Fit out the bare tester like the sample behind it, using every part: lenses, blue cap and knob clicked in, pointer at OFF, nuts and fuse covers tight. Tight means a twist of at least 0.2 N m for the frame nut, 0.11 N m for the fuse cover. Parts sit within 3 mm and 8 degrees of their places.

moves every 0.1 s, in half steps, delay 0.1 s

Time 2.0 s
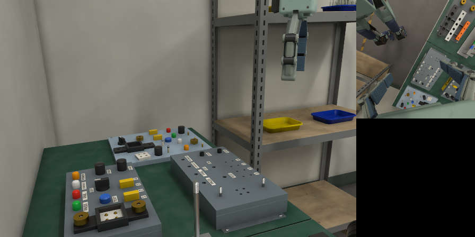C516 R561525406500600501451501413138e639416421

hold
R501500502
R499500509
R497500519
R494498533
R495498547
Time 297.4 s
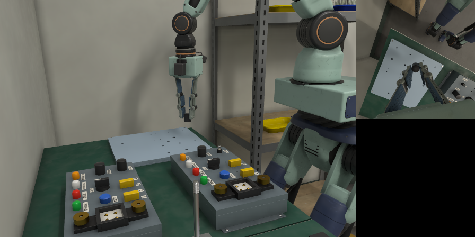C516 R508564486499600500591501459023e559424473

R536482414499400498500
R536484414497396499500
R536492414497398499500
R535498415499398498500
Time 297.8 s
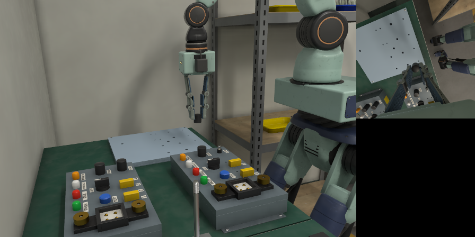C516 R515559468499600500594501533023e568420471

R535502417500400500500
R534506419497406499500
R532510424497410499500
R526514436497416499500
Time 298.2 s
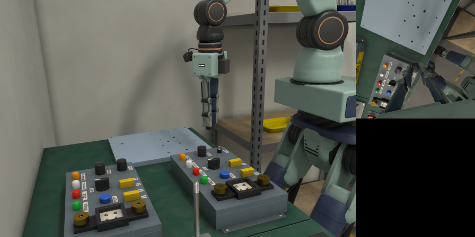C516 R522560450500600500546500589023e571419468

R516518455498424501500
R510520472500432500500
R505518485499450498500e483508494
R502516495497466499500
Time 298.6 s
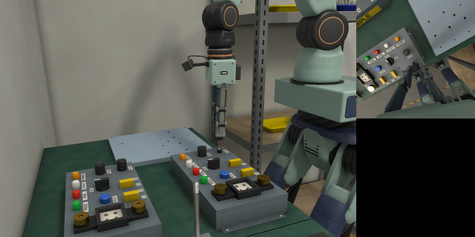C516 R526563439500600500489500599023e567420466

R501512497498480501500
R500508500
hold
hold
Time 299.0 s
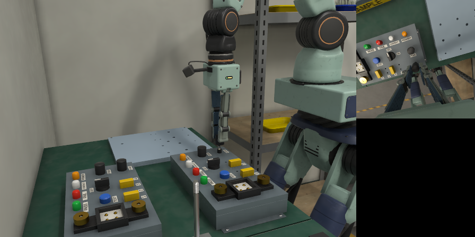C516 R526566438501600499472501596023e565422466

hold
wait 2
R498502501
R498506501
R498510501
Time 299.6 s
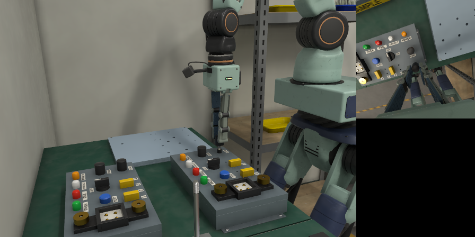C516 R526566438501600499472501596023e564422466

R499514498
R499516498
R500514500
R500512500
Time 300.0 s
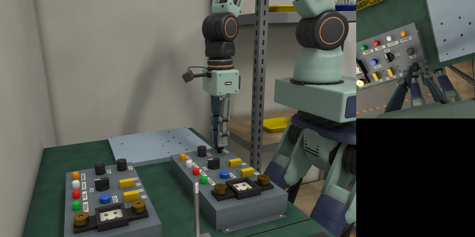C516 R526570438501600499472501596023e562423465

R500510500
R500508500
R500506500
hold
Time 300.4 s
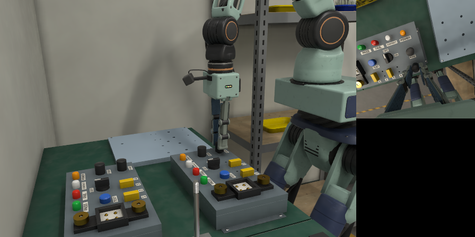C516 R526571438501600499472501596023e560424464

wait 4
R500506500500530500500
R500504500500564500500
R500504500500588500500
R498504501500600500500
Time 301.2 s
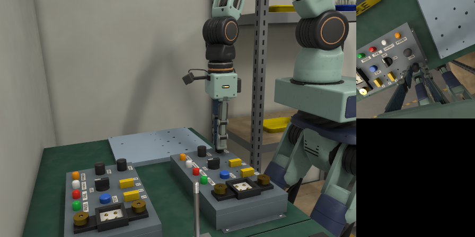C516 R526571438500600499494501600023e561424462

R498504501500606500500
R498504501500606500500
R498506501500608500500
R499506503500606500500
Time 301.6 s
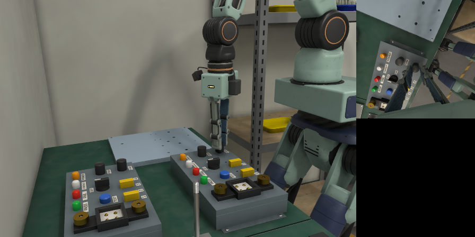C516 R527571438500600499565501576023e563424457

R499506503500608500500
R499506503500608500500e512504465
R499506503500608500500
R499506503502606499500
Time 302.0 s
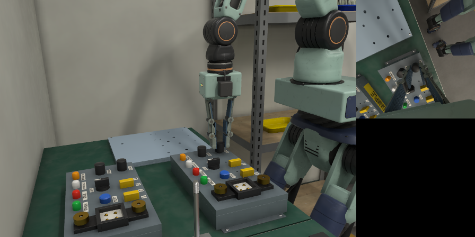C516 R527571438499600499600501507023e566424452

R501506502502604499500
R501506502500606500500
R501506502500608500500
R501506502502608499500
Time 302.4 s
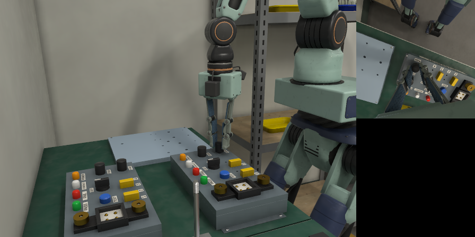C516 R527571437499600500576501434023e568424446

R501506502500606500500
R501506502500606500500
R501506502499606498500e510512459
R501506502499608498500
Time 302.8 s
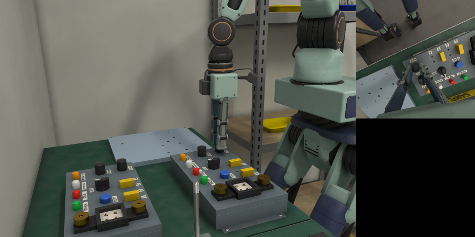C516 R527571437499600501506501400023e571425440

R500506500500606500500
R500506500500606500500
R500506500500606500500
R502506499500606500500
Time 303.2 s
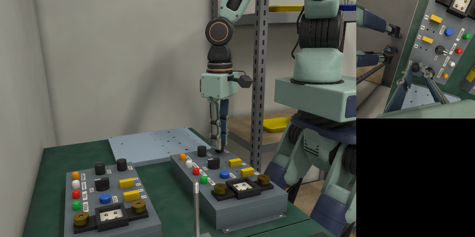C516 R526571437500600501433501426023e574428432

R500506500500606500500
R500506500500606500500
R500508500500608500500e517528452
R500508500500606500500
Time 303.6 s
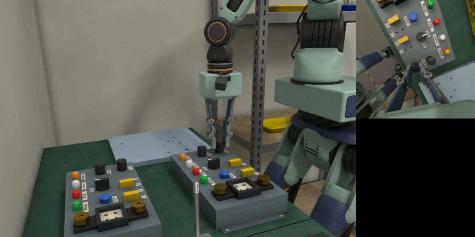C516 R526571437501600500400501495023e578431425

R500508500500606500500
R500508500500606500500
R498508501502606499500
R498508501502606499500
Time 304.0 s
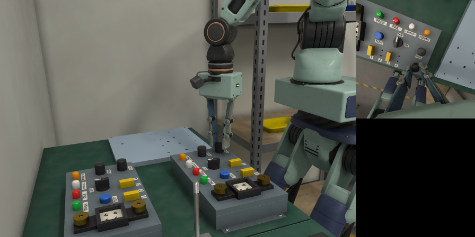C516 R526571438501600499426501568023e582436416

R498508501500594500500e512534461
R498506501500576500500
R498506501500544500500
R498506501500516500500
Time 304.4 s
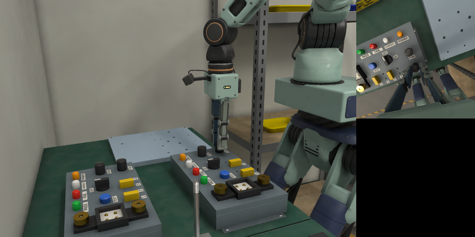C516 R526571438501600499486501599023e585442408

hold
hold
R498506501500500500515
R498506501500500500508
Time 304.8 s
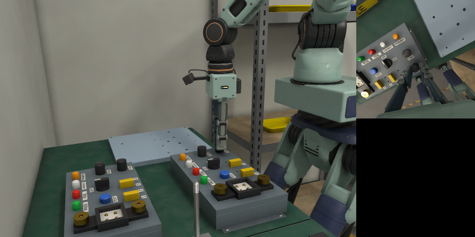C516 R526571438500600499493501600023e585443408

hold
hold
R500500500500496500500
R500500500500470500500
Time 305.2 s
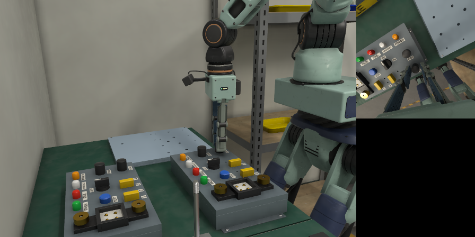C516 R526572438501600499492501600031e585443407

R500500500500440500500
R500500500500416500500
R500500500500402500500e487474531
R500500500500394500500
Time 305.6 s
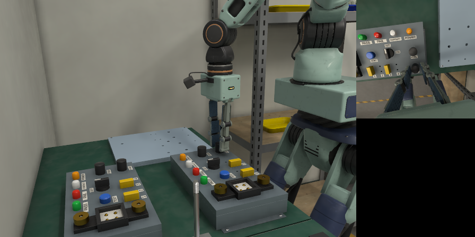C516 R526572438501600500446501584031e583440412

R500500500500396500500
R500498500500394500500
R502498499500396500500
R502500499500396500500e484480535
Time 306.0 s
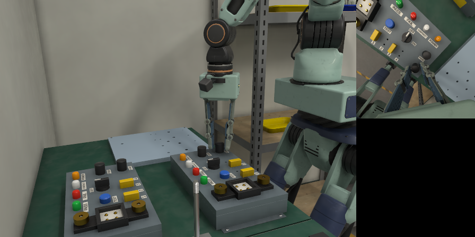C516 R526572437501600500402501520031e579434420

R500500500500396500500
R500500500500396500500
R500500500499394498500
R500500500499396498500
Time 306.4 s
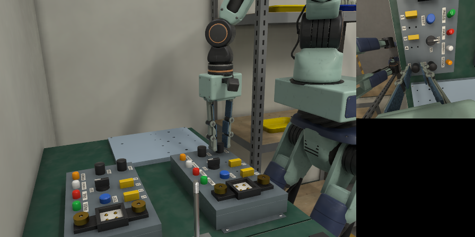C516 R526572437500600501417501444031e576429428

R500500500500398500500
R501500502500396500500
R500498500500396500500e490492528
R500498500500396500500
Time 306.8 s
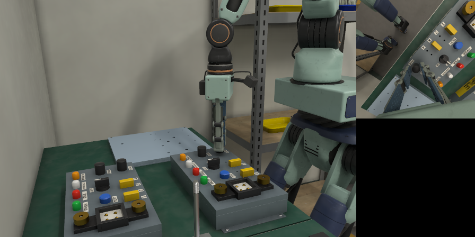C516 R527572437500600501481501402031e572427436

R500500500500396500500
R500500500500394500500
R500500500500396500500
R500500500500396500500
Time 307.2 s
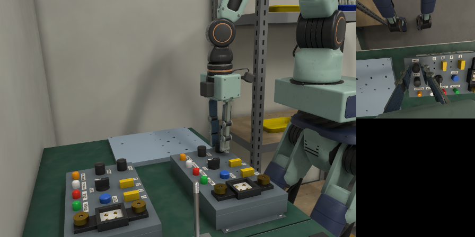C516 R527572437499600501556501417031e569425442

R500500500500396500500
R500500500500394500500
R500500500500396500500e489498522
R500500500500398500500
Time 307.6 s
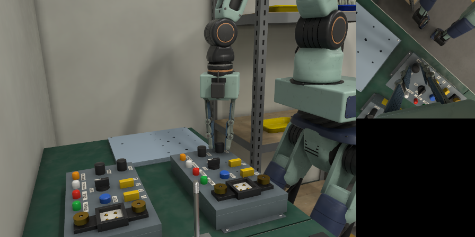C516 R527572438499600500598501482031e566424449

R500500500500396500500
R498500501500396500500
R498500501500394500500
R500500500500394500500
